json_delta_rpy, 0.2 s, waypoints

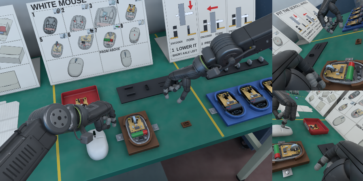R 452 -52 92, -24 35 -90, 83 56 0, 15, tips 13 20 104, 13 59 105, 5 37 62, -8 33 56, -17 32 50. L 466 148 74, -12 -31 -94, -53 82 -20, 0, tips 18 -37 68, 15 -40 104, 5 -37 63, -9 -34 56, -19 -33 50. Camera 123 236 596, 60 -30 -74, -47 -88 -3

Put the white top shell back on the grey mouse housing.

{"right": {"position": {"x": 0.3, "y": -0.4, "z": -0.4}, "thumb": {"thumb_x": 0.2, "thumb_y": 0.3, "thumb_z": 0.0}, "index": {"index_x": -0.1, "index_y": -0.6, "index_z": -0.1}, "middle": {"middle_x": -0.1, "middle_y": -0.2, "middle_z": -0.5}, "little": {"little_x": 0.2, "little_y": 0.0, "little_z": 0.1}}, "left": {"position": {"x": 0.4, "y": 13.5, "z": -1.3}, "rotation": {"roll": 4.1, "pitch": -2.4, "yaw": -9.6}, "thumb": {"thumb_x": 0.7, "thumb_y": -0.3, "thumb_z": -0.2}, "index": {"index_x": -0.3, "index_y": 0.0, "index_z": 0.5}, "middle": {"middle_x": 0.0, "middle_y": 0.2, "middle_z": 0.7}, "ring": {"ring_x": 0.0, "ring_y": 0.0, "ring_z": -0.1}, "little": {"little_x": 0.4, "little_y": 0.0, "little_z": 0.4}}}
